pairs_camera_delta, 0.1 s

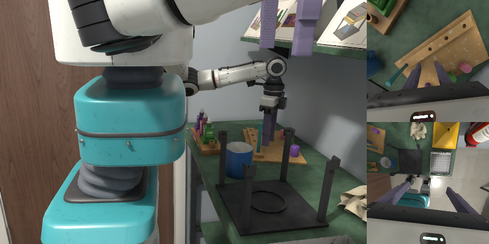R 150 -119 443, 0 95 32, 6 32 -95, 128. L 300 64 1037, -1 95 32, 53 -27 81, 46. Base. Camera 427, 1 -95 -32

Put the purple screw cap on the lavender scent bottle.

R: position x=+0 y=+0 z=+0 | L: position x=+19 y=+8 z=-19 rotation rx=+0.0 ry=-0.3 rz=-0.6 | base forward=+0 left=+0 turn_left=+0.0
